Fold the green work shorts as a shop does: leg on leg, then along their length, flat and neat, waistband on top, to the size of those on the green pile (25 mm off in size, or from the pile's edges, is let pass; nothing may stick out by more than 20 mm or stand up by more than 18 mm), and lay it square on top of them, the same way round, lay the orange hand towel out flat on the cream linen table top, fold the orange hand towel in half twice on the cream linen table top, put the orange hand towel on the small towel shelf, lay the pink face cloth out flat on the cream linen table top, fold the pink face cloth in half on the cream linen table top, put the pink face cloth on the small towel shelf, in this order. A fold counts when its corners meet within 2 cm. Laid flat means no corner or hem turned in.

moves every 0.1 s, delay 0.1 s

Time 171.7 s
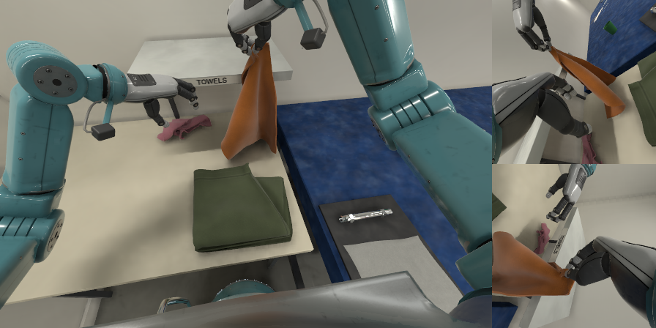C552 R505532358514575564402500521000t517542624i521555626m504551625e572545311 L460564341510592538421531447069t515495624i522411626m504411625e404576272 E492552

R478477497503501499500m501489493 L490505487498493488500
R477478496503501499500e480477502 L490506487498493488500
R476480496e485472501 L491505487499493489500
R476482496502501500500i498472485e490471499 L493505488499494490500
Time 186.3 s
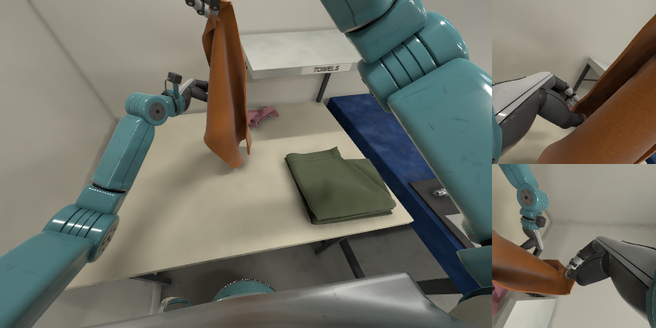C552 R486516355517571569403500524000t516542624i521555626m502551624e557524312 L481572375587538531533500406024t515473625i521434626m504433626e423584275 E492552

Lt500495500i500506500m500506500
Lt500495500i500506500m500506500
Lt500495500i500507500m500506500
Lt500495500i500507500m500506500
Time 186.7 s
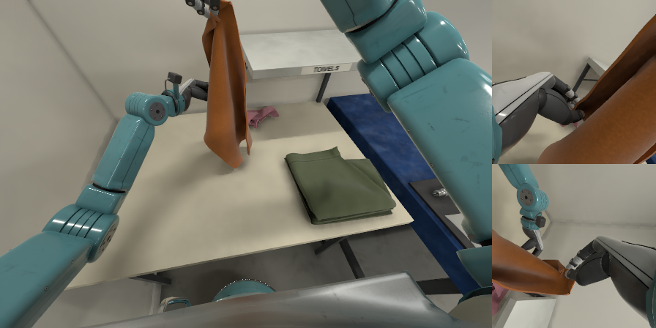C552 R486516355517571569403500524000t516542624i521555626m502551624e557524312 L481572375587538531533500406010t515467625i521441626m504441626e423584275 E492552

Lt500495499i500507499m500506499
Lt500494499i500507499m500506499
Lt500494500i500507499m500506500
Lt500499500m500506500
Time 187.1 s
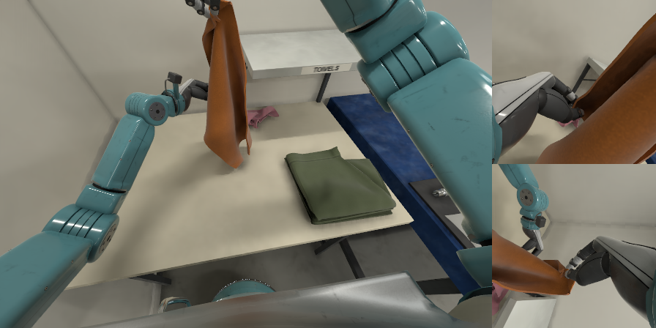C552 R486516355517571569403500524000t516542624i521555626m502551624e557524312 L481572375587538531533500406002t515464625i521446626m504447626e423584275 E492552

Li500503499m500506499
Lt501487496i499509497m500505497
Lt501478493i498512495m501506496
Lt502473491i498515494m501507496
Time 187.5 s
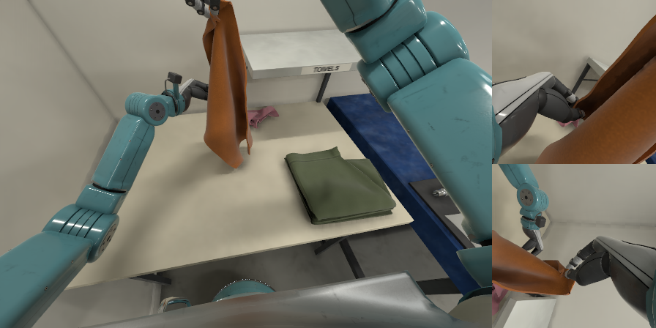C552 R486516355517571569403500524000t516542624i521555626m502551624e557524312 L481572375587538531533500406001t515466626i522449626m504450626e423584275 E492552

Lm501507496
hold
hold
hold
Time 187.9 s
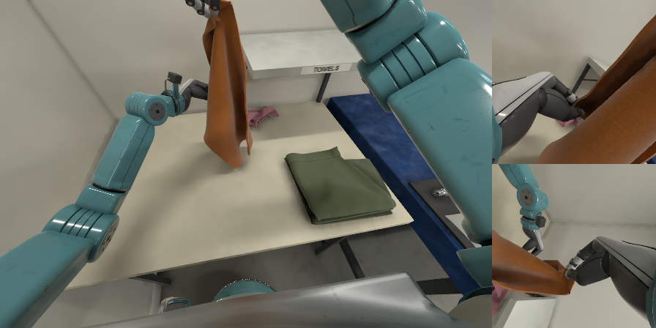C552 R486516355517571569403500524000t516542624i521555626m502551624e557524312 L481572375587538531533500406000t515464626i522448626m505450626e423584275 E492552

hold
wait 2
L495498500500500502500
R500500501 L489496499500500504500
R499500502500500501500 L482494499500499506500
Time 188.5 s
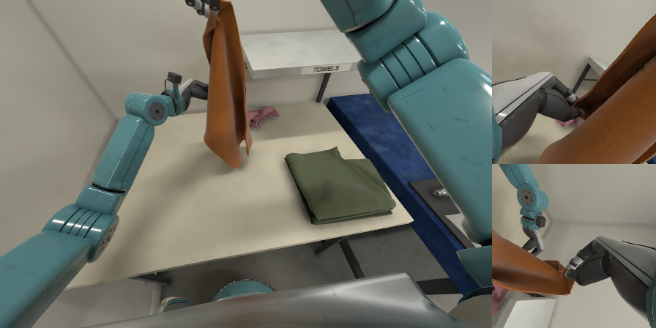C552 R486516355517571569403500524000t516542624i521555626m502551624e557524312 L480571375587539531533500406000t516464626i522448626m505450626e422584275 E492552

R499501503500499502500 L478493499500499507500
R499501505 L474491499500500509500
R499501506500500502500 L473490499499500510500
R498501506500500502500 L472488499499500511500
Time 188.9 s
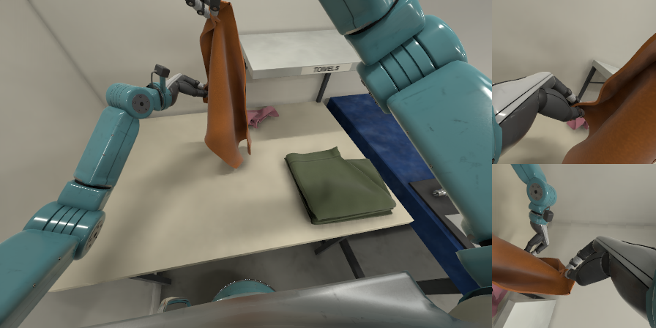C552 R486517357515571569403498523000t516542624i521555626m502551624e557525312 L471569375582547531534503406000t515464626i522448626m505450626e416581276 E492552

R498501506500499502500 L473487499499500511500
R498501507 L473486500500499511500
R497501508500500502500 L474486500500499512500
R497502508500500503500 L474485500501499513500
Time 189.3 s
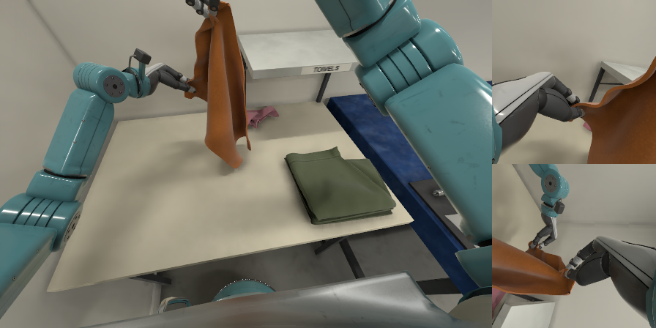C552 R485517360512572569403496522000t516542624i521555626m502551624e557526312 L459564375573560532534508406000t515464626i522448626m505450626e409574277 E492552

R497502509501500503500 L475483500503498514500
R497502510501500503500 L476481500504498514500
R496502511500500504500 L475480501504498514500
R496502512500500504500 L475480502504498514500
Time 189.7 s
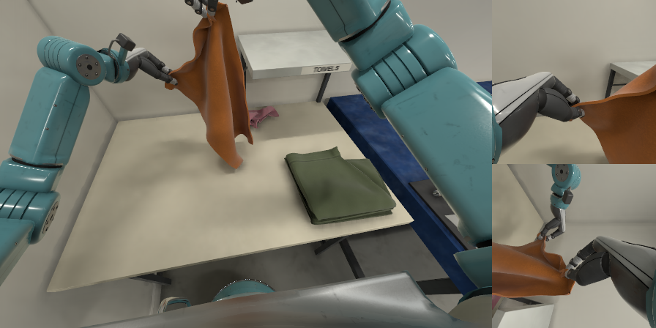C552 R483518363509572569403491522000t516542624i521555626m502551624e556528312 L448557375559572536534518408000t515464626i522448626m505450626e404567278 E492552

R495502513501500504500 L477479502504498514500
R495502513501500504500 L478479502504498514500
R495502514501500504500 L480479503504498514500
R495503515500500504500 L481479504505498514500
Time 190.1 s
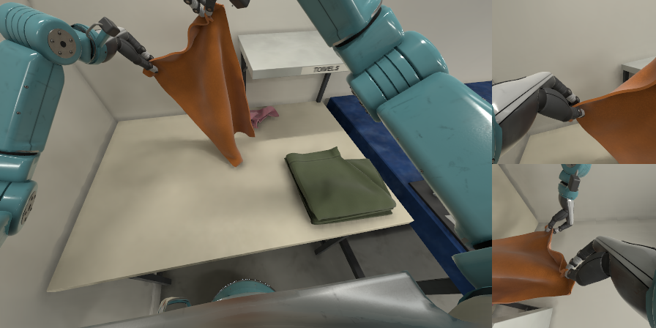C552 R481519369505572569404485522000t516542624i521555626m502551624e555529312 L437549376542581542531531410000t516464626i522448626m505450626e400560279 E492552

R495503516500500504500 L483480505505499514500
R495503517501500505500 L484480506507500514500e493486500
R495503518501501505500 L485480507509502513500
R494504520501501506500 L485481509510502512500
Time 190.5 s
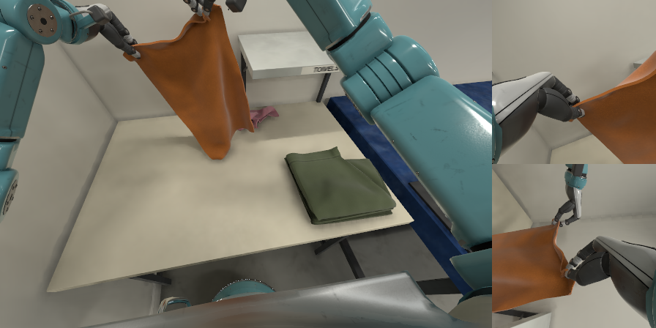C552 R479520376501572569405479522000t516542624i521555626m502551624e553531312 L429540378524584549525544414000t516464626i522448626m505450626e398553280 E492552

R493503521502500506500 L486482510510502512500
R494504523501500506500 L487481511510502512500
R495504523501501506500 L488481512510502511500i497517493
R494504522501501506500 L490483512509502511500
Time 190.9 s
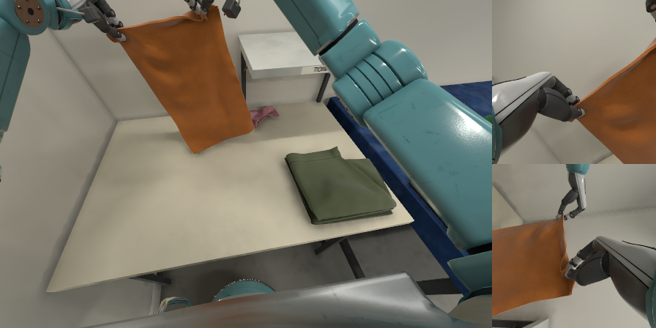C552 R476522385495571570407471523000t516542624i521555626m502551624e550531312 L422532383511579561513559420000t516464626i522448626m505450626e396550279 E492552

R495504521501500505500 L492485512508502510500m500508496
R496502517501500504500 L494488510506501508500i494515494
R497502512 L495491507505501505500
R499500506501500501500
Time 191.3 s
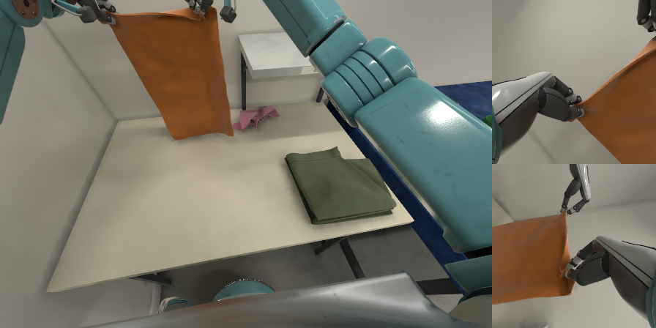C552 R474523394490570571410464523000t516542623i521555626m501551624e545530311 L418525388502572569501569428000t515463626i527451625m504450626e397547281 E492552

L499499501501500501500t502475491i492512495
hold
Li494514494
Li500516493
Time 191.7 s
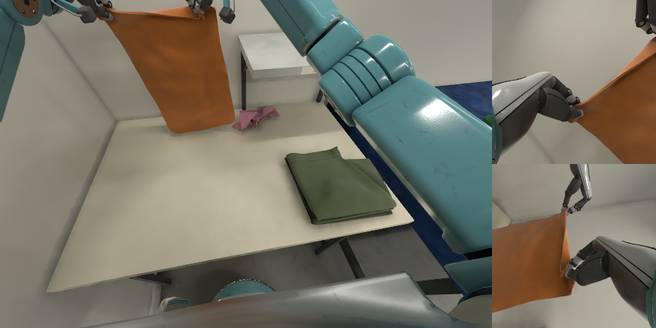C552 R473523395489569571410463523000t516542623i521555626m501551624e544530311 L418524389501571571499571429000t512464626i520449626m504450626e397547281 E492552

hold
hold
hold
hold
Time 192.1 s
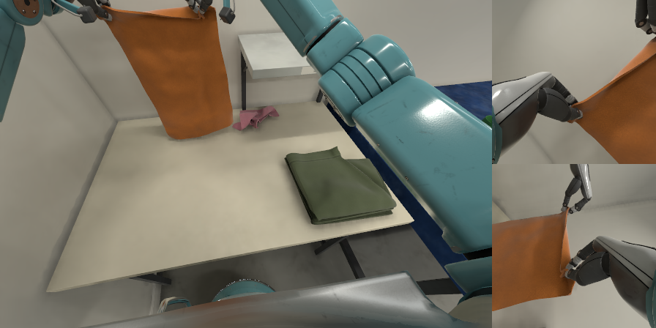C552 R473523395489569571410463523000t516542623i521555626m501551624e544530311 L418524389501571571499571429000t511464626i517448626m504450626e397547281 E492552

hold
hold
hold
hold
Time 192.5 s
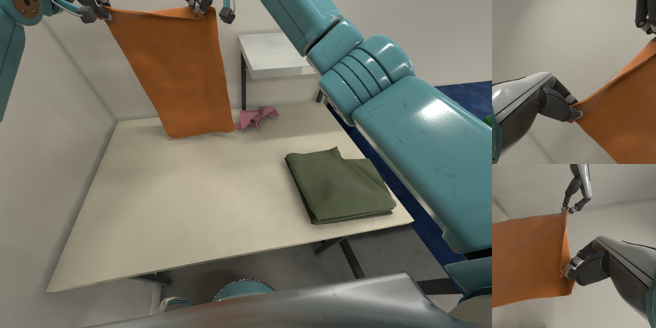C552 R473523395489569571410463523000t516542623i521555626m501551624e544530311 L418524389501571571499571429000t511464626i517448626m504450626e397547281 E492552

hold
hold
hold
hold
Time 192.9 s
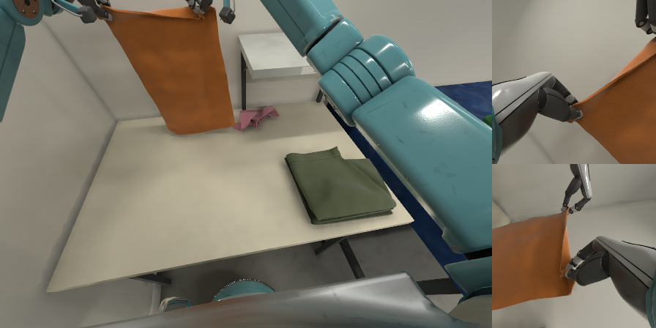C552 R473523395489569571410463523000t516542623i521555626m501551624e544530311 L418524389501571571499571429000t511464626i517448626m504450626e397547281 E492552

R500500500
hold
hold
hold
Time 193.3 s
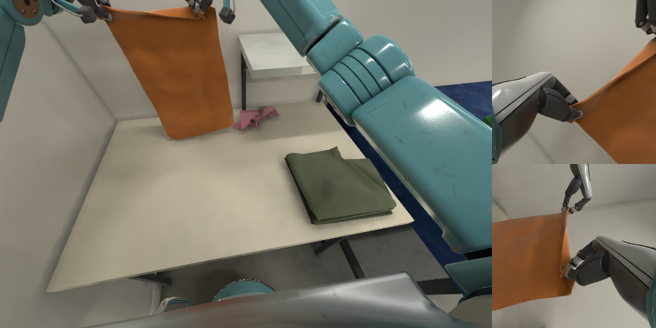C552 R473523395489569571410463523000t516542623i521555626m501551624e544530311 L418524389501571571499571429000t511464626i517448626m504450626e397547281 E492552

hold
hold
hold
hold
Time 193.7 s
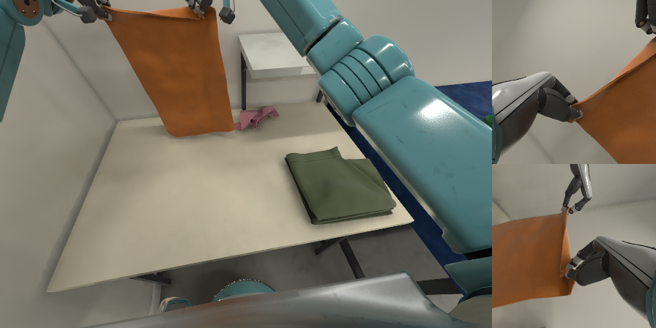C552 R473523395490569571410463523000t516542623i521555626m501551624e544530311 L418524389501571571499571429000t511464626i517448626m504450626e397547281 E492552

hold
hold
hold
hold
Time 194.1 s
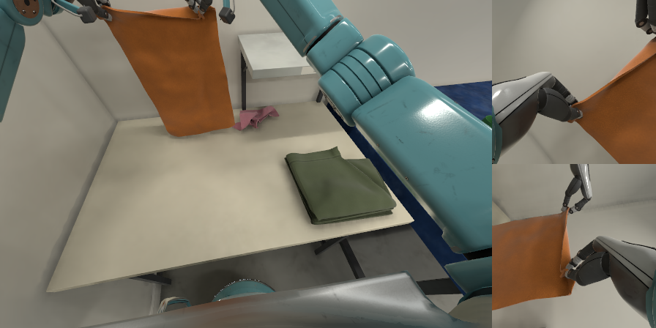C552 R473523395490569571410463523000t516542623i521555626m501551624e544530311 L418524389501571571499571429000t511464626i517448626m504450626e397547281 E492552

hold
hold
hold
hold
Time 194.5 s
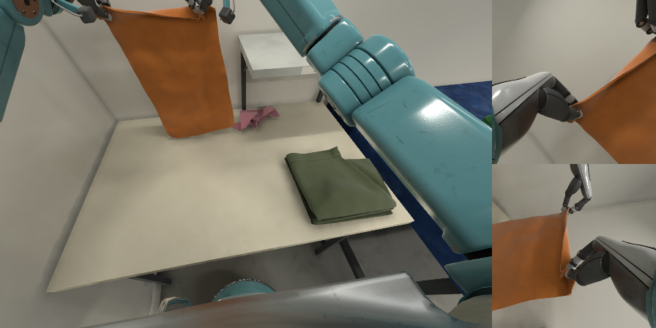C552 R473523395490569571410463523000t516542623i521555626m501551624e544530311 L418524389501571571499571429000t511464626i517448626m504450626e397547281 E492552

hold
hold
hold
hold
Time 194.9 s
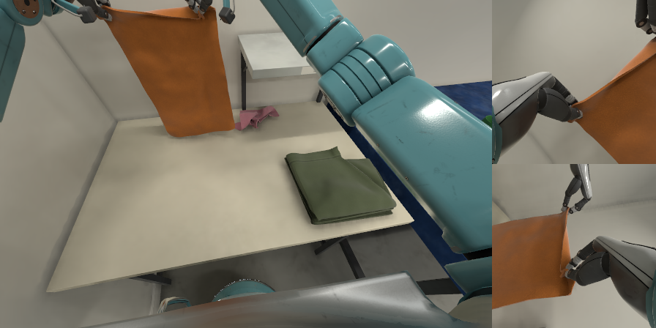C552 R473523395490569571410463523000t516542623i521555626m501551624e544530311 L418524389501571571499571429000t511464626i517448626m504450626e397547281 E492552

hold
hold
hold
hold
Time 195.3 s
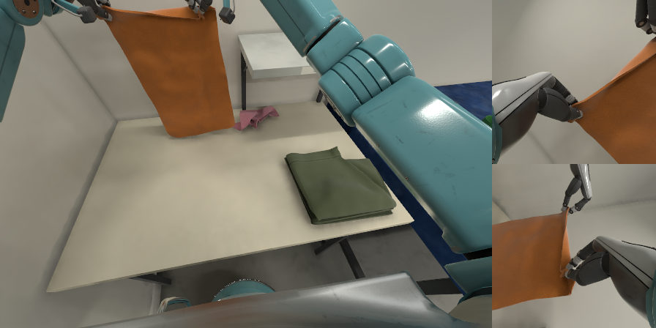C552 R473523395490569571410463523000t516542623i521555626m501551624e544530311 L418524389501571571499571429000t511464626i517448626m504450626e397547281 E492552

hold
hold
Le504503502
Le511511505
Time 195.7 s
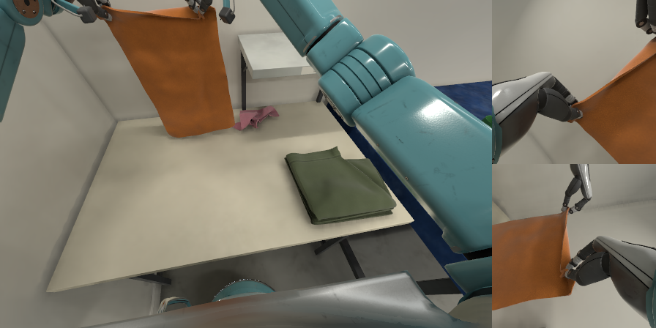C552 R473523395490569571410463523000t516542623i521555626m501551624e544530311 L418524389501571571499571429000t511464626i517448626m504450626e397547281 E492552

Le517516508
L500500500e521518509
Le523515510
Le524513510
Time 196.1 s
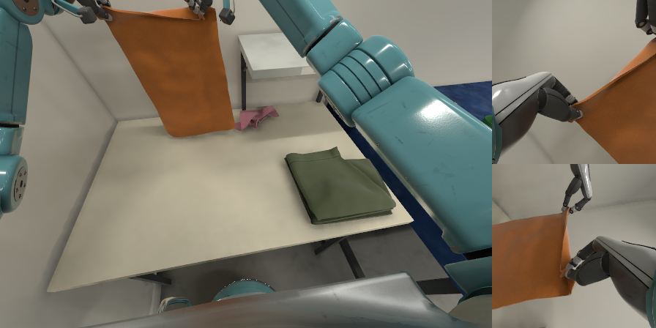C552 R473524395490569571410463523000t516542623i521555626m501551624e544530311 L418524389501571571499571429000t511464626i517448626m504450626e403553284 E492552

Le526512509
Le527510509
Le523507508
hold
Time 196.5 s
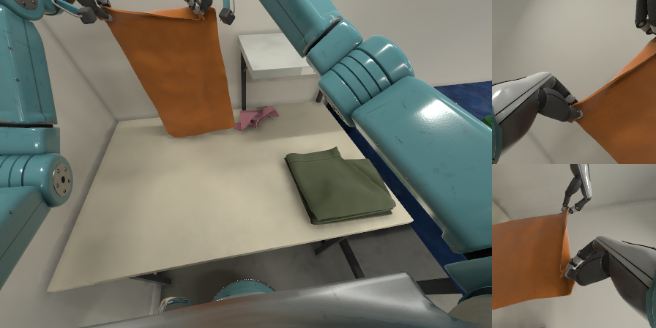C552 R473524395490569571410463523000t516542623i521555626m501551624e544530311 L418524390501571571499571429000t511464626i517448626m504450626e414558288 E492552

L499500500
hold
hold
hold
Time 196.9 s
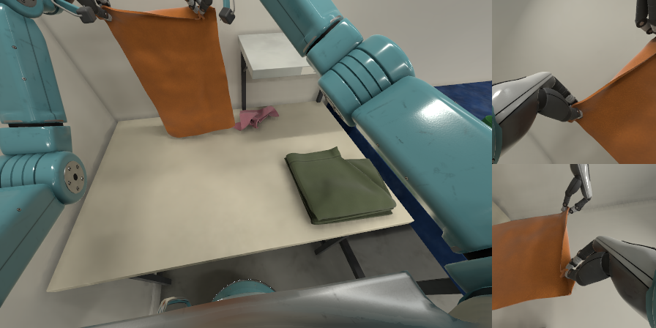C552 R473523395490569571410463523000t516542623i521555626m501551624e544530311 L418524389501571571499571429000t511464626i517448626m504450626e417559289 E492552

hold
R500500501500501501500 L499499500
R497500502500501502500 L497494501
R494501504500502504500e498497499 L493489504501500500500
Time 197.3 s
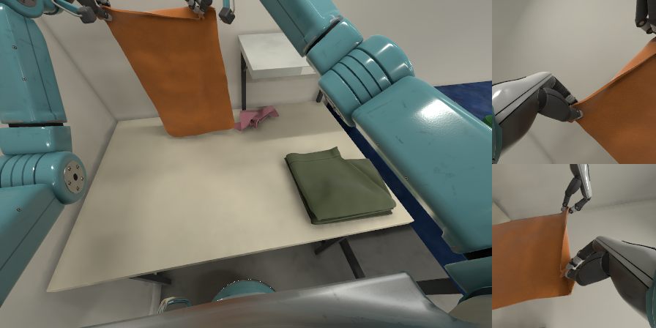C552 R473523395489569571410463523000t516542623i521555626m501551624e544530311 L417524389501571571499571429000t511464626i517448626m504450626e417558289 E492552

R491501507500502506500e496494498 L489489509
R489503510500502508500e492494498 L487492512502500500500
R490510510500501508500e494500499 L488499511
R494517507500501506500e501506502 L491508508500500500500
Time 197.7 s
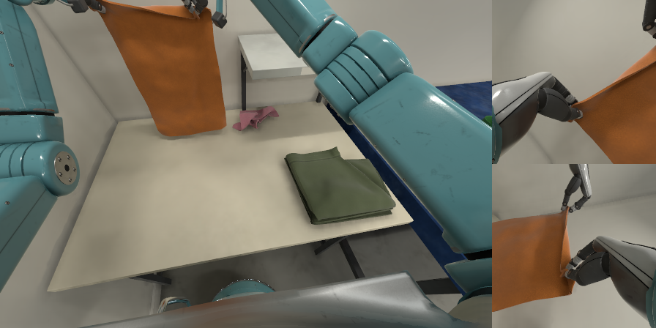C552 R469524398485568571414456525000t516542623i521555626m501551624e541528310 L414520393501570572499572430000t511464626i517448626m504450626e416553290 E492552

R498524499498500502500e510512503 L497519499498501500500
R501529491497499498500 L500529490495502500500
R503528484496499496500 L501530483495502500500
R503524480496499495500 L502525479495502500500
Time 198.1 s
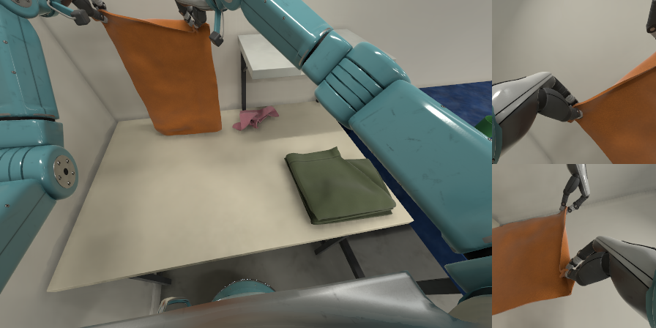C552 R467533398483569570416453526000t516542623i521555626m501551624e544532311 L412527393502572569498570428000t511464626i517448626m504450626e415557288 E492552

R504520476495499494500 L504522475495502500500
R504519473495499494500 L504520472495501500500
R505520473495499495500 L504520471494502500500
R505521474495499495500 L503521472494502500500
